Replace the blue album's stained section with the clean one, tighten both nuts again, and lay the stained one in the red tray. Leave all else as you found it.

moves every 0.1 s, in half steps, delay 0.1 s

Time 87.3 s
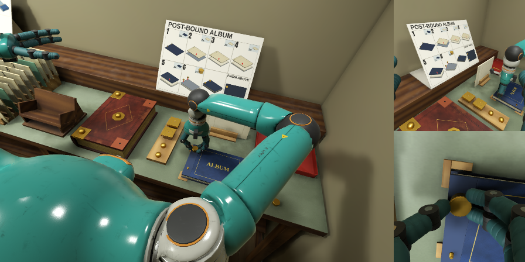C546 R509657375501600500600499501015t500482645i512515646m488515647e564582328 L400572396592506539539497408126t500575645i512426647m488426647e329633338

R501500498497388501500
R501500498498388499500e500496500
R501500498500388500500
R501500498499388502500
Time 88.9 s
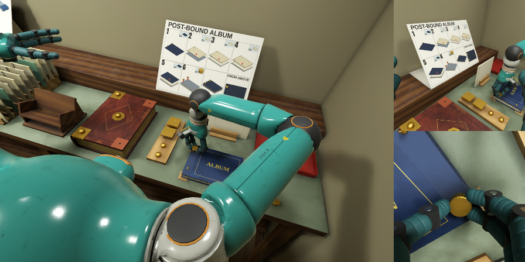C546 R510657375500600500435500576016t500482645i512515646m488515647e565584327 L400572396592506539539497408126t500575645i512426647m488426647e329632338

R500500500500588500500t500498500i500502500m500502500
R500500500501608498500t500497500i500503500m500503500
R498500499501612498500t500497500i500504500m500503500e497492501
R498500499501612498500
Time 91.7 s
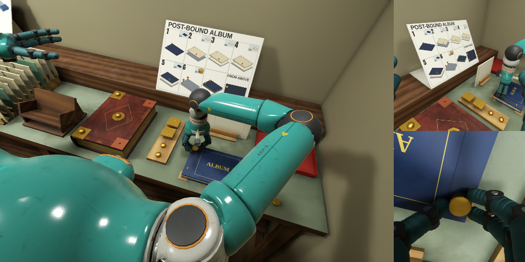C546 R510657375500600499400500497018t500481646i512516646m488516647e563580327 L400572396592506539539497408126t500575645i512426647m488426647e329632338

R499500502500412500500t500511496i500493498m500494497
R497500501498392499500
R497500501498390499500t500511496i500492497m500493497
R498500499499388502500t500512495i500491497m500492497
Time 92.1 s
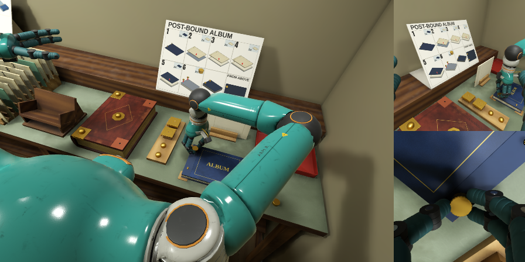C546 R510657376501600499420500440016t500483645i512516646m488516646e563581327 L400572396592506539539497408126t500575645i512426647m488426647e329632338

R498500499499388502500t500514495i500490496e500498500
R498500499500388500500
R498500499500388500500
R498500499497388501500t500513495m500491497
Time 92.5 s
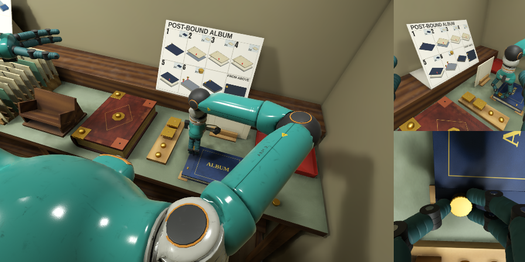C546 R510657376501600500491500400016t500483645i512516646m488516646e563581328 L400572396592506539539497408126t500575645i512426647m488426647e329632338

R498500499498388499500
R499500497500388500500
R499500497499388502500e501498498
R501500498497388501500
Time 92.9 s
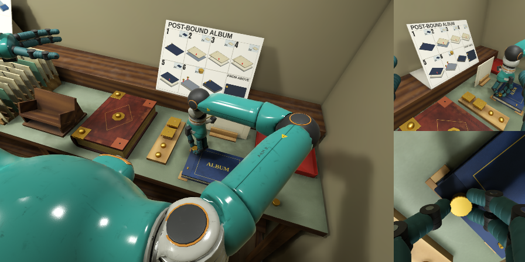C546 R509657376501600500568499427016t500483645i512516646m488515646e563582328 L400572396592506539539497408126t500575645i512426647m488426647e329632338

R501500498500388500500
R501500498500388500500
R501500498500388500500
R501500498498390499500
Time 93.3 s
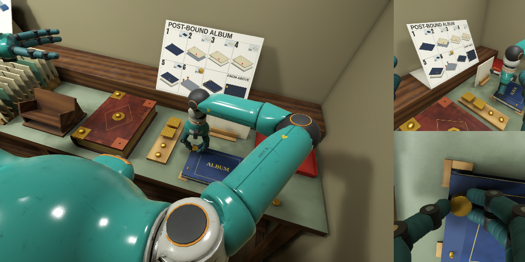C546 R509657375501600500600499501015t500483645i512516646m488515646e564583327 L400572396592506539539497408126t500575645i512426647m488426647e329632338

R500500500498390499500e500496500
R502500501499388502500
R502500501499388502500
R502500501500388500500
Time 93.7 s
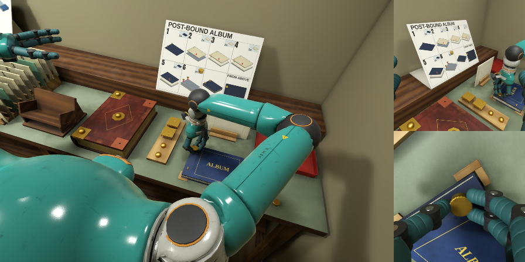C546 R509657375500600500567500574016t500483645i512516646m488515646e564583327 L400572396592506539539497408126t500575645i512426647m488426647e329632338

R502500501500388500500
R502500501500388500500
R502500501500388500500e500496500
R502500501498388499500
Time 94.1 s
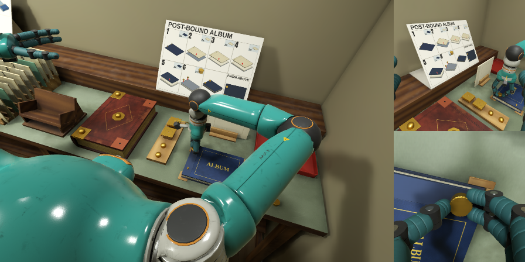C546 R510657375500600500490500599015t500483645i512516646m488515646e565584327 L400572396592506539539497408126t500575645i512426647m488426647e329632338

R499500502497396501500
R499500502499436502500
R499500502500476500500
hold
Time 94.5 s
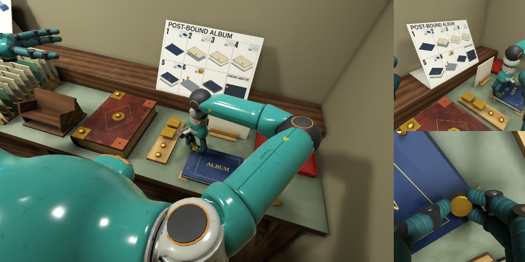C546 R510657375500600500436500577015t500483645i512516646m488515646e565584327 L400572396592506539539497408126t500575645i512426647m488426647e329632338

R500500500500500500500
hold
Rt500510497i500493498m500494498
R499500502500498500500t500503499i500497499m500498499
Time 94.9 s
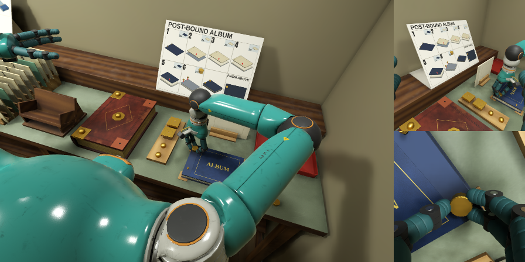C546 R510657375500600500435500576015t500483645i512516646m488515646e565584327 L400572396592506539539497408126t500575645i512426647m488426647e329632338

R497500501500504500500t500499500i500501500m500501500
R498500499500544500500t500498500i500502500m500502500
R498500499500588500500t500497500i500504500m500504500
R500500500501608498500t500497500i500504500m500504500e499494502
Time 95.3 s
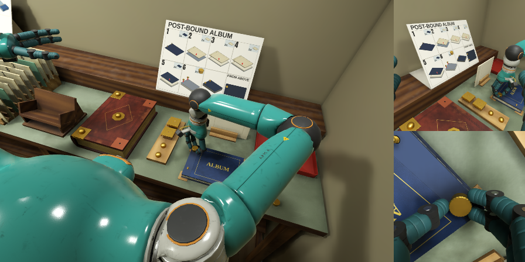C546 R510657375500600499453500588020t500480646i512517646m488517646e564584327 L400572396592506539539497408126t500575645i512426647m488426647e329632338

R500500500501612498500
R498500499502612501500i500502500
R500500500502612501500t500499499m500502500
R500500500500610500500i500501500e497494501
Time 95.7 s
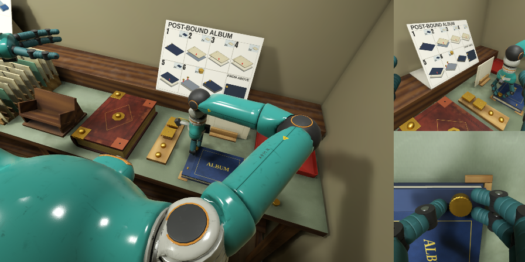C546 R509657375500600500543500590026t500478646i512521646m488521646e564583327 L400572396592506539539497408126t500575645i512426647m488426647e329633338

R499500502501610498500i500501500
R499500502501612498500
R500502500500612500500
R500500500502612501500e499496502
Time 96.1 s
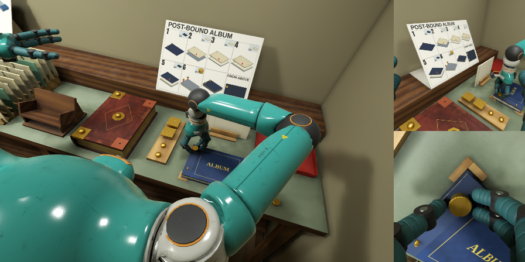C546 R509657375501600500592499539027t500477645i512521646m488522646e564583327 L400572396592506539539497408126t500575645i512426647m488426647e329632338

R500500500503612499500
R500500500501612498500
R499498502500612500500
R499500502500612500500e497494501
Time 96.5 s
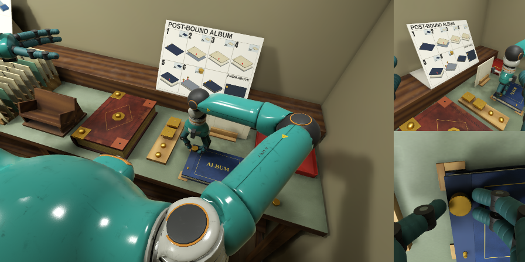C546 R509657375501600500586499449028t500477645i512522646m488522646e564582328 L400572396592506539539497408126t500575645i512426647m488426647e329632338

R502500501500612500500
R502500501501610498500
R500502500501610498500
R500500500502612501500e500494500
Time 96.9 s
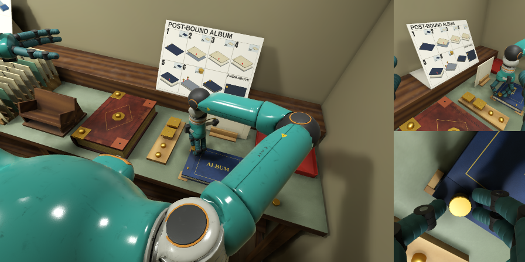C546 R509657376501600499530499405028t500477645i512522646m488522646e563582328 L400572396592506539539497408126t500575645i512426647m488426647e329632338

R500500500502612501500
R503500499500612500500
R501500498500612500500t500503500i500496500m500496500
R500500500501612498500t500509500
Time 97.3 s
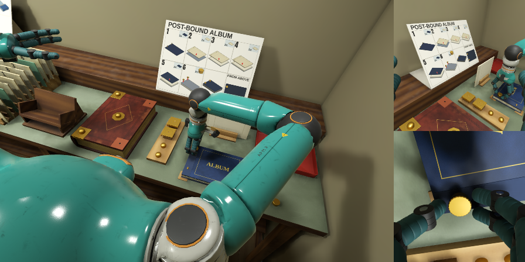C546 R510657375500600499449499414028t500477645i512522646m488522646e564581328 L400572396592506539539497408126t500575645i512426647m488426647e329633338

R500500500501610498500t500504500i500496500m500496500e497492501
R500500500500610500500t500501500i500496500m500495500
R501500498500604500500t500498500i500496500
R501500498500568500500i500495500m500496500
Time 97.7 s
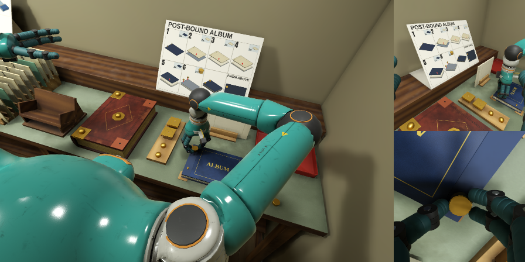C546 R510657376500600499402500478020t500480646i512517646m488517646e563580328 L400572396592506539539497408126t500575645i512426647m488426647e329632338

R500498500500520500500t500503499i500499500m500499500
R500500500500460500500t500508497i500496498m500495498
R502500501500414500500t500513496i500493497m500492497
R499500502500392500500t500513495i500491496m500491496e499498502
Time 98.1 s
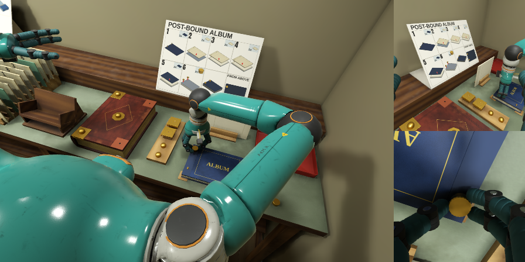C546 R510657375500600499406500467017t500482645i512515646m488516646e564581327 L400572396592506539539497408126t500575645i512426647m488426647e329632338

R499500502500388500500m500490497
R497498501499388502500i500491497
R497498501499388502500t500512496m500490497
R497500501500388500500
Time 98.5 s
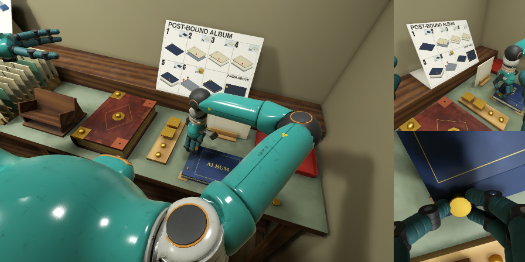C546 R510657376500600499452499412016t500482645i512515646m488515647e564581328 L400572396592506539539497408126t500575645i512426647m488426647e329633338

R497500501500388500500
R498500499498388499500e497496501
R498500499498388499500
R498500499500388500500
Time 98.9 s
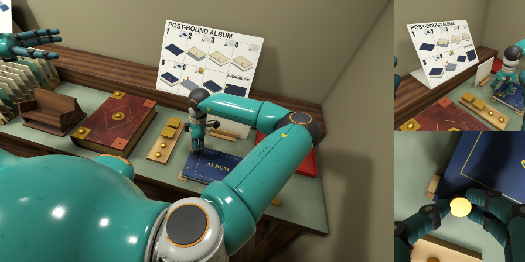C546 R510657376501600499532499405016t500482645i512515646m488515647e563582328 L400572396592506539539498408126t500575645i512426647m488426647e329632338

R498500499499388502500
R498500499499388502500
R499500497498388499500
R499500497500388500500e500496500
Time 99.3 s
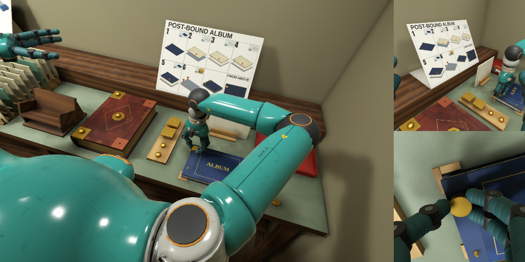C546 R509657376500600500592499460016t500483645i512515646m488516647e564582328 L400572396592506539539497408126t500575645i512426647m488426647e329632338

R499500497499390502500
R501498498499390502500
R501500498498388499500
R501500498500388500500
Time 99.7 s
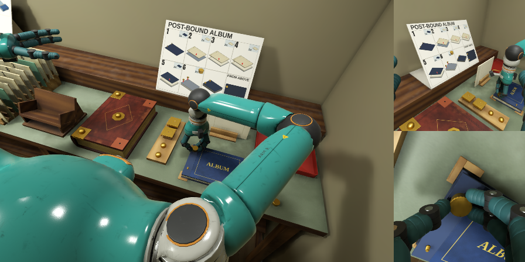C546 R509657375500600500591500541016t500483645i512515646m488516647e564582327 L400572396592506539539497408126t500575645i512426647m488426647e329632338

R501500498500388500500
R501500498500388500500
R502500501498388499500e500496500
R502500501497388501500
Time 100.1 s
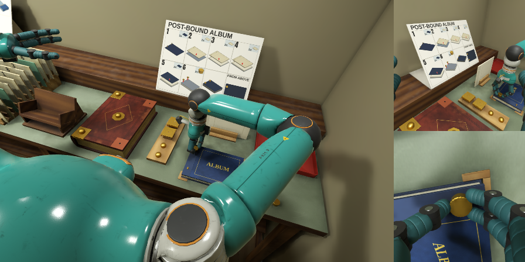C546 R509657375500600500531500595016t500483645i512515646m488516647e564584327 L400572396592506539539497408126t500575645i512426647m488426647e329632338

R502500501499388502500
R502500501499388502500
R500500500500396500500
R500500500500436500500
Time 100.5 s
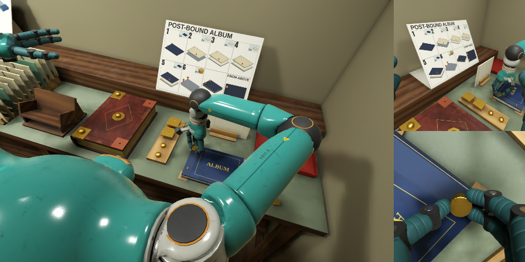C546 R510657375500600500451500587016t500483645i512515646m488516647e565584327 L400572396592506539539497408126t500575645i512426647m488426647e329632338

R500500500500476500500
hold
hold
R500496500
R500494500
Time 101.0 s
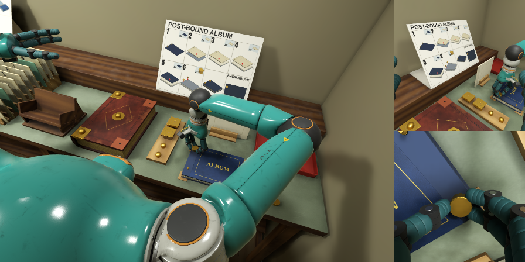C546 R510657375500600500435500576016t500483645i512515646m488516647e565584327 L400572396592506539539497408126t500575645i512426647m488426647e329632338

R500492500
R500492500
hold
hold
